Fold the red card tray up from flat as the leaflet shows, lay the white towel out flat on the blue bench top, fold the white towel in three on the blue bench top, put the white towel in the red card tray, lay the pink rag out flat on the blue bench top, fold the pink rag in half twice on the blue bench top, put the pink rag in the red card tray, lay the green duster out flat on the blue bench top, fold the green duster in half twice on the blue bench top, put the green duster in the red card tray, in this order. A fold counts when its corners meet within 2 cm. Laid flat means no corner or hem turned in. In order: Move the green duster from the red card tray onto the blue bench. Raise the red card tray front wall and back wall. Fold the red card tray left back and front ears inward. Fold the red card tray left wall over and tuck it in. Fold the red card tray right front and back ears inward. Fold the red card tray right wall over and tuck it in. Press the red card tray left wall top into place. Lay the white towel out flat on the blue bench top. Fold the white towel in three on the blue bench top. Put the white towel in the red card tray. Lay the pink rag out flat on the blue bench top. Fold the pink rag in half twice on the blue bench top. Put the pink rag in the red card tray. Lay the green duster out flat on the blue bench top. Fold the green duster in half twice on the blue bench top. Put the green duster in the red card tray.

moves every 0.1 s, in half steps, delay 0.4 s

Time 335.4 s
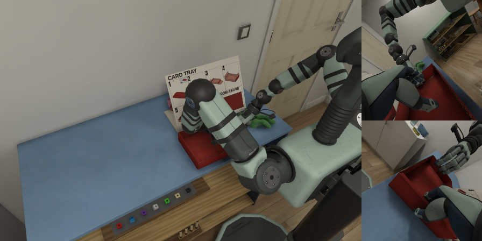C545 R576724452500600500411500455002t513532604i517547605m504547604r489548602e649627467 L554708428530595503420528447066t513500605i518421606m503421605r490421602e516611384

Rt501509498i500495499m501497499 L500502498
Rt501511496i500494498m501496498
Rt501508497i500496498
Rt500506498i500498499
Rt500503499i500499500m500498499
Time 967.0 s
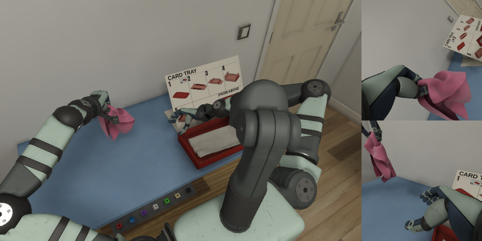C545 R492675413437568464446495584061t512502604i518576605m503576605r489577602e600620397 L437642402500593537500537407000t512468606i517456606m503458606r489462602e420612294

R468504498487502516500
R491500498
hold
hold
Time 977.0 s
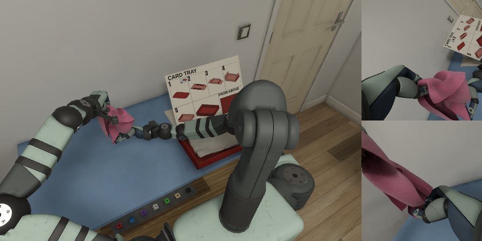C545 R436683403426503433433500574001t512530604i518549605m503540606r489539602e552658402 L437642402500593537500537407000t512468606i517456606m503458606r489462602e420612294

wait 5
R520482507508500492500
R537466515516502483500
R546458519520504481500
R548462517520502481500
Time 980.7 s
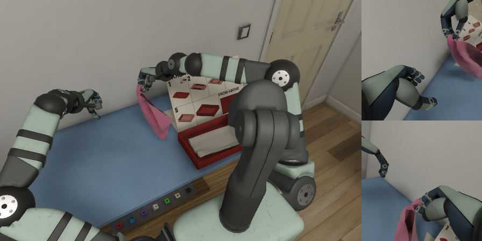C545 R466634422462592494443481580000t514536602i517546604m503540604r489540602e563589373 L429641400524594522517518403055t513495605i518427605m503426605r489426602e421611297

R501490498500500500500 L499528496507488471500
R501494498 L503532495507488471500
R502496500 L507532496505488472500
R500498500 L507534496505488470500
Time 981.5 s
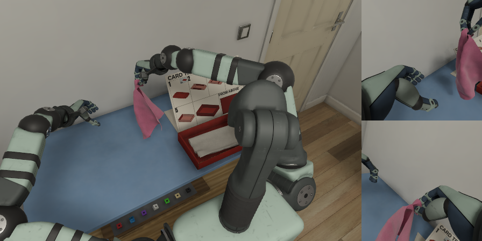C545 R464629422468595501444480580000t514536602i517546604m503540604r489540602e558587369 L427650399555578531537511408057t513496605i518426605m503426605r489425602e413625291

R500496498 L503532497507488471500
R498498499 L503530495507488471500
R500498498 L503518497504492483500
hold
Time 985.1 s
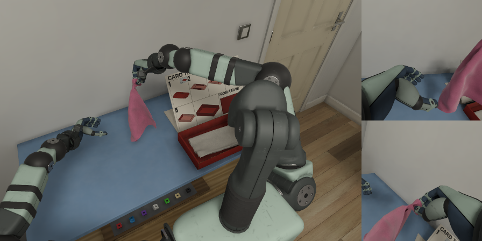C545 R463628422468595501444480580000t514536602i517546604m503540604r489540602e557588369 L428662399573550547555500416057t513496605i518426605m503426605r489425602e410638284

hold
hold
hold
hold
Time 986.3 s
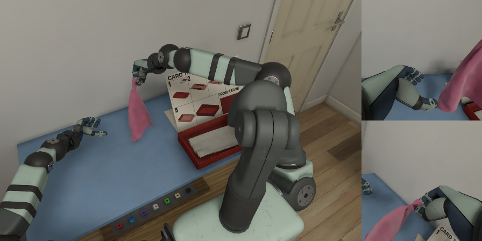C545 R463628422468595501444480580000t514536602i517546604m503540604r489540602e557588369 L428662399573550547555500416057t513496605i518426605m503426605r489425602e410638284

hold
hold
hold
hold
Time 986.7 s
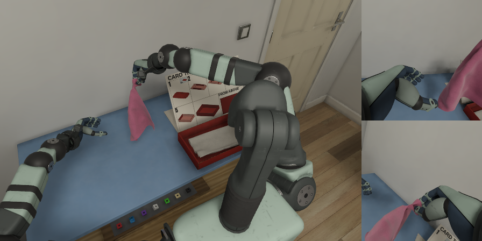C545 R463628422468595501444480580000t514536602i517546604m503540604r489540602e557588369 L428662399573550547555500416057t513496605i518426605m503426605r489425602e410638284

hold
hold
hold
hold
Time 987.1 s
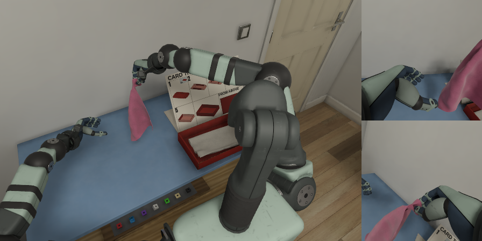C545 R463628422468595501444480580000t514536602i517546604m503540604r489540602e557588369 L428662399573550547555500416057t513496605i518426605m503426605r489425602e410638284

hold
hold
hold
hold
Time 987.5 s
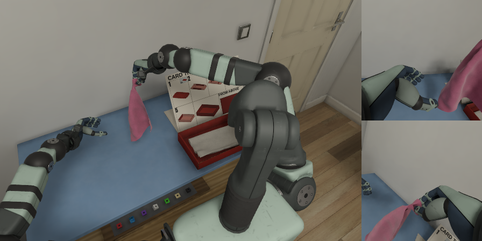C545 R463628422468595501444480580000t514536602i517546604m503540604r489540602e557588369 L428662399573550547555500416057t513496605i518426605m503426605r489425602e410638284

hold
hold
hold
hold
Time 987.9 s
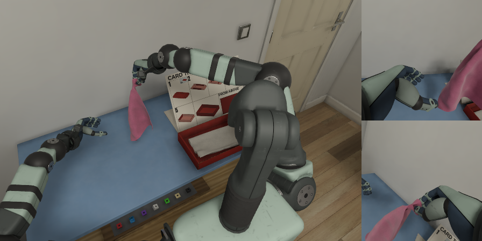C545 R463628422468595501444480580000t514536602i517546604m503540604r489540602e557588369 L428662399573550547555500416057t513496605i518426605m503426605r489425602e410638284

R505498497504490501500
R507500494509478502500
R511502493509474502500
R511502493509476502500r500499500
R509500494511476501500
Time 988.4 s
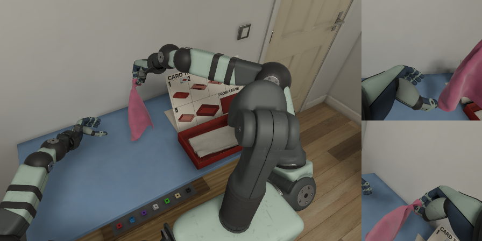C545 R463628422467595502442479578000t514536602i517546604m503540604r489540602e558588369 L428662399573550547555500416057t513496605i518426605m503426605r489425602e410638284

R508500492511474501500
R508500492509476502500
R509500494508476500500
R509500494508474500500
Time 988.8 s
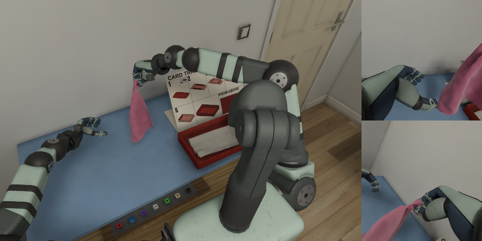C545 R464628421466594502428472564000t514537602i517547604m504540604r489540602e563588372 L428662399573550547554500416057t513496605i518426605m503426605r489425602e410638284

R507500494509474502500
R508502492509476502500
R508500492509476502500
R508500492511476501500
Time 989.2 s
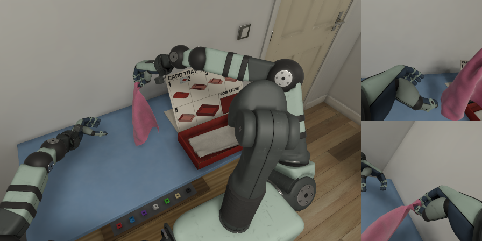C545 R465629420465594502418468547000t514537602i517547604m504540604r489539602e567589375 L428662399573550547555500416057t513496605i518426605m503426605r489425602e410638284

R508502492511476501500
R509502494508474500500
R509500494508474500500
R507500494509476502500
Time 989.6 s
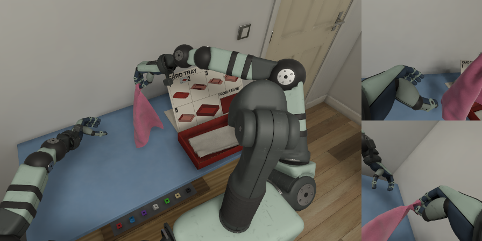C545 R466629418464593503411465529000t514537602i517547604m504540604r489539602e570591378 L428662399573550547555500416057t513496605i518426605m503426605r489425602e410638284

R506502492509476502500
R506502492509476502500
R506498492511476501500
R509498494511474501500
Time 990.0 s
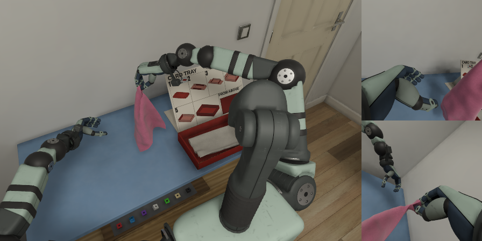C545 R466630417463593502407463509000t514537602i517547604m504540604r489539602e571593381 L428662399573550547555500416057t513496605i518426605m503426605r489425602e410638283

R509500494509474502500
R509500494509476502500
R509500494508476500500
R509498494510476500500
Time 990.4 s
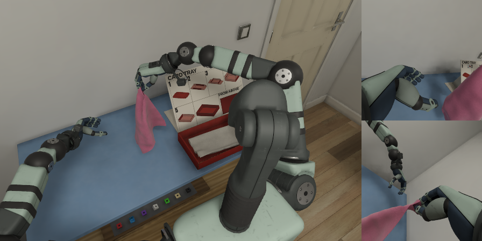C545 R467630416462592502408463488000t514538602i517547604m504540604r489539602e571596383 L428662399573550547555500416057t513496605i518426605m503426605r489425602e410638283

R506500492511476501500
R506500490509474502500
R508500492508476500500
R507500496504486501500
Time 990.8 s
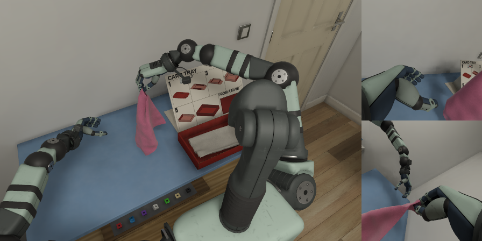C545 R468630415461592502412464469000t514538602i517547604m504540604r489539602e570598386 L428662399573550547555500416057t513496605i518426605m503426605r489425602e410638283

hold
R503498497500500500500
R503498497
hold
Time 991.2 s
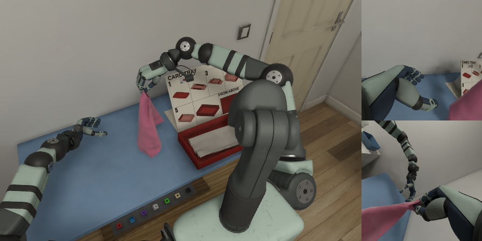C545 R469630413460592501419465453000t514538602i517547604m504540604r489539602e568601388 L428662399573550547555500416057t513496605i518426605m503426605r489425602e410638283

hold
hold
L504498499
hold
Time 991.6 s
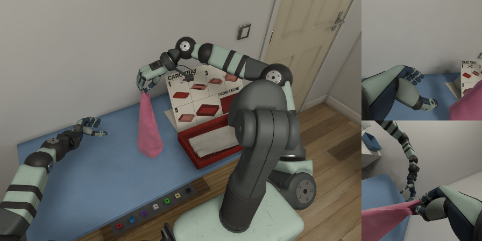C545 R469630413461592501419465453000t514538602i517547604m504540604r489539602e568601388 L428662399573550547555500416057t513496605i518426605m503426605r489425602e410638283

hold
hold
hold
hold
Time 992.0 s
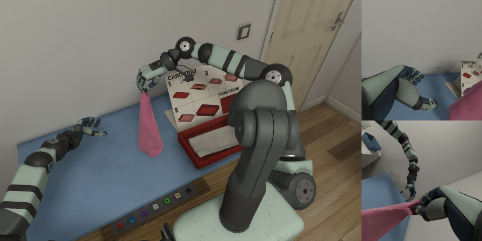C545 R469630413461592501419465453000t514538602i517547604m504540604r489539602e568601388 L428662399573550547555500416057t513496605i518426605m503426605r489425602e410638283

hold
hold
hold
hold
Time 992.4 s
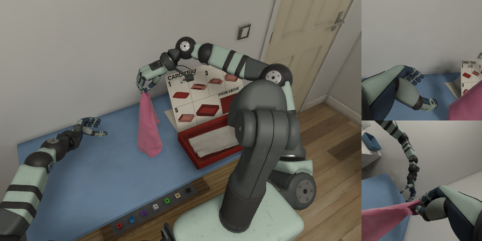C545 R469630413461592501419465453000t514538602i517547604m504540604r489539602e568601388 L428662399573550547555500416057t513496605i518426605m503426605r489425602e410638283

R507500494506490499500 L506500499500504500500
R512502491511480495500 L510502500502508500500
R512502489513476493500 L513502501502510501500
R510502489513476495500 L510502500502510501500
R512502489513478495500 L510502498502510501500
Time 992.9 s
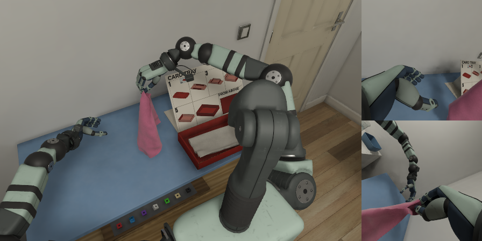C545 R469630413461592501420467450000t514538602i517547604m504540604r489539602e567601388 L428662399573550546554500416057t513496605i518426605m503426605r489425602e410638284

R514504488513478495500 L512502497502510501500
R512502489513476493500 L512500497500510500500
R510504489511476493500 L510500500500510500500t500499500
R510504489511478495500 L510500500502510501500
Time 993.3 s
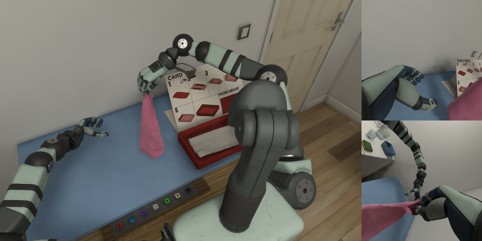C545 R471631411465594504429476434000t514538602i517547604m504540604r489539602e564602388 L430663399576550542547502412057t513496605i518426605m503426605r489425602e410638285

R510502489513478495500 L510502498502510501500e499510511
R512502489513478493500 L511502495502510500500
R514502488513476493500 L511502495502510500500
R512502489513476495500 L512502497502510501500
